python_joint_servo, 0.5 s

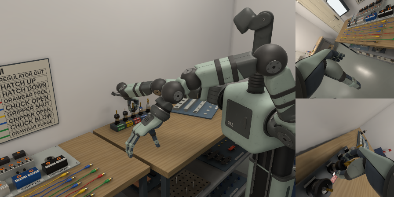R joints 98 40 -31 30 41 -73 65, 348 -714 949, -2 0 -100, -87 -50 1, 31, tips 12 16 105, 20 60 105, 5 60 105, -9 36 48. L joints 153 1 32 91 32 -25 0, 570 72 1155, 0 0 -100, -100 0 0, 81, tips 13 10 103, 18 -89 104, 3 -89 105, -11 -90 102. Torso joints 743. Base. Camera 804 720 1579, -34 -87 -35, -93 37 -3
right.servo_j([1.714, 0.702, -0.538, 0.529, 0.714, -1.282, 1.140])
right.gripper.move(0.031)
right.move_thumb(0.012, 0.016, 0.105)
right.move_index(0.020, 0.060, 0.105)
right.move_middle(0.005, 0.060, 0.105)
right.move_ring(-0.009, 0.036, 0.048)
left.servo_j([2.677, 0.016, 0.551, 1.592, 0.552, -0.442, -0.004])
left.gripper.move(0.081)
left.move_thumb(0.013, 0.010, 0.103)
left.move_index(0.018, -0.089, 0.104)
left.move_middle(0.003, -0.089, 0.105)
left.move_ring(-0.011, -0.090, 0.102)
torso.move(0.743)
base.move(0.000, 0.000, 0.000)

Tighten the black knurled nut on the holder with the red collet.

right.servo_j([1.718, 0.705, -0.535, 0.529, 0.714, -1.281, 1.136])
right.gripper.move(0.042)
right.move_thumb(0.013, 0.012, 0.105)
right.move_index(0.020, 0.065, 0.105)
right.move_middle(0.005, 0.067, 0.105)
right.move_ring(-0.009, 0.034, 0.054)
